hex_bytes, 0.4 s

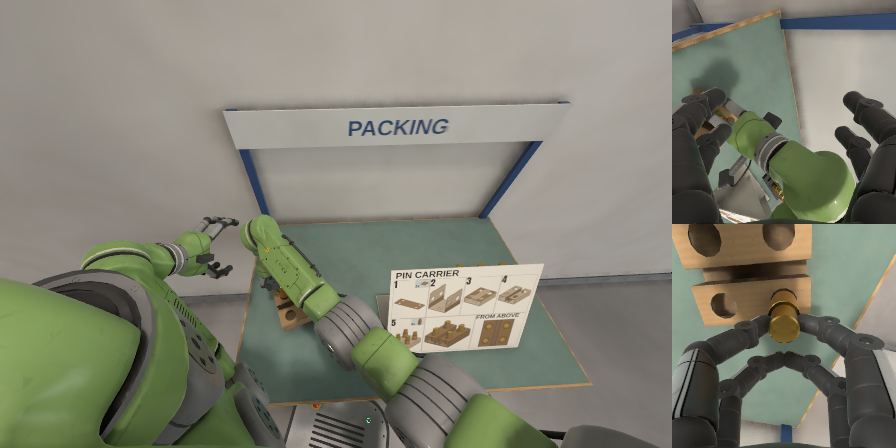R -182 712 350, 0 100 0, -94 0 -34, 18, tips 19 -17 145, 18 18 145, -18 5 142, -18 -5 142. L -283 500 345, 17 71 69, 17 -71 69, 103, tips 19 60 147, 18 -59 147, -18 -59 146, -18 59 146. Base. Head 14 50. Camera 832, 0 77 64, 100 0 0

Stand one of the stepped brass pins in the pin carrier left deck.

7FF8008A9800800800F9B8008008008008008008008008008008008008008008008008008002F0800800800800800800800800800800800800800800800800800
